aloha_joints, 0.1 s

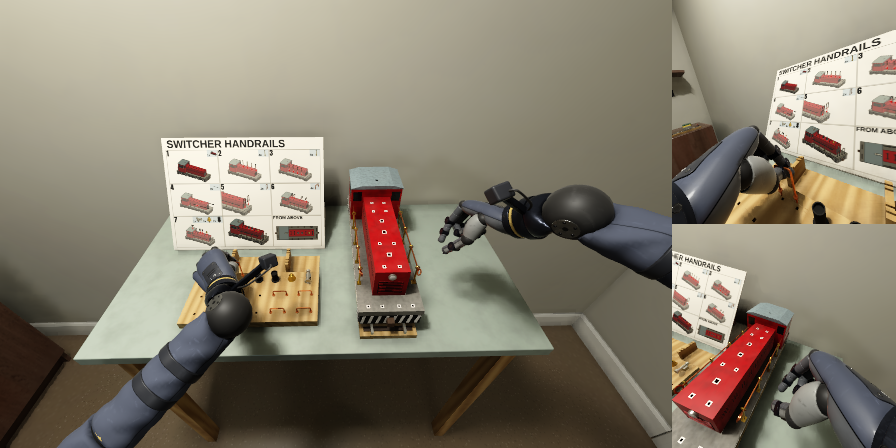R joints 71 71 -71 117 -111 50 -122, 535 -231 977, 4 42 -90, 100 0 5, 4, tips 15 32 125, 16 60 125, 6 43 74, -10 40 66, -21 39 59. L joints 17 28 -36 115 -31 -81 96, 581 229 871, 65 -1 -76, -53 -72 -45, 0, tips 11 -53 120, 20 -42 122, 6 -46 62, -11 -43 56, -22 -42 51. Torso joints 655. Base. Camera 135 -2 1375, 76 -2 -65, -2 -100 0
[0.302, 0.494, -0.635, 2.008, -0.534, -1.409, 1.672, 0.00, 0.011, -0.053, 0.120, 0.020, -0.042, 0.122, 0.006, -0.046, 0.062, -0.011, -0.043, 0.056, -0.022, -0.042, 0.051, 1.242, 1.243, -1.232, 2.050, -1.930, 0.879, -2.124, 0.05, 0.015, 0.032, 0.125, 0.016, 0.060, 0.125, 0.006, 0.043, 0.074, -0.010, 0.040, 0.066, -0.021, 0.039, 0.059, 0.655, 0.000, 0.000, 0.000]

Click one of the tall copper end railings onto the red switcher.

[0.289, 0.529, -0.623, 2.022, -0.489, -1.352, 1.669, 0.00, 0.017, -0.059, 0.117, 0.020, -0.037, 0.119, 0.006, -0.045, 0.063, -0.010, -0.043, 0.056, -0.021, -0.041, 0.052, 1.242, 1.243, -1.232, 2.051, -1.931, 0.879, -2.124, 0.05, 0.015, 0.032, 0.124, 0.015, 0.060, 0.125, 0.006, 0.044, 0.074, -0.010, 0.040, 0.067, -0.021, 0.039, 0.059, 0.655, 0.000, 0.000, 0.000]
